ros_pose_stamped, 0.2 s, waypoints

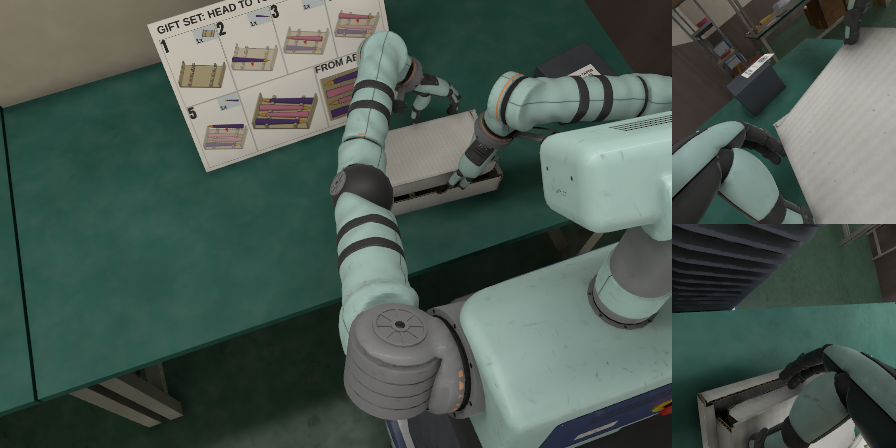R 402 -54 93, 35 -25 -90, -37 85 -38, 60, tips 13 3 105, 18 76 106, 3 76 105. L 553 -43 50, -17 1 -99, 0 100 1, 60, tips 12 -3 104, 17 -76 105, 4 -76 105. Base. Camera -75 312 1065, 42 -9 -90, -32 -95 -5
right_pose: {position: {x: 0.4023, y: -0.0536, z: 0.0926}, orientation: {x: -0.219, y: 0.950, z: -0.168, w: 0.148}}
right_gripper: {position: 0.0596}
right_thumb: {thumb_x: 0.0126, thumb_y: 0.0034, thumb_z: 0.1049}
right_index: {index_x: 0.0176, index_y: 0.0756, index_z: 0.1057}
right_middle: {middle_x: 0.0028, middle_y: 0.0756, middle_z: 0.1055}
left_pose: {position: {x: 0.5525, y: -0.0430, z: 0.0499}, orientation: {x: 0.001, y: -0.996, z: -0.005, w: 0.085}}
left_gripper: {position: 0.0602}
left_thumb: {thumb_x: 0.0116, thumb_y: -0.0030, thumb_z: 0.1043}
left_index: {index_x: 0.0173, index_y: -0.0757, index_z: 0.1052}
left_middle: {middle_x: 0.0036, middle_y: -0.0759, middle_z: 0.1054}
base: {forward: 0.0000, left: 0.0000, turn_left: 0.000}

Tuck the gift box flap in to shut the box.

right_pose: {position: {x: 0.4016, y: -0.0532, z: 0.0814}, orientation: {x: -0.198, y: 0.955, z: -0.169, w: 0.146}}
right_gripper: {position: 0.0591}
right_index: {index_x: 0.0176, index_y: 0.0758, index_z: 0.1057}
right_middle: {middle_x: 0.0017, middle_y: 0.0742, middle_z: 0.1051}
left_pose: {position: {x: 0.5524, y: -0.0430, z: 0.0495}, orientation: {x: 0.002, y: -0.996, z: -0.005, w: 0.086}}
left_gripper: {position: 0.0601}
left_thumb: {thumb_x: 0.0159, thumb_y: -0.0022, thumb_z: 0.1044}
left_index: {index_x: 0.0179, index_y: -0.0753, index_z: 0.1052}
left_middle: {middle_x: 0.0029, middle_y: -0.0751, middle_z: 0.1054}
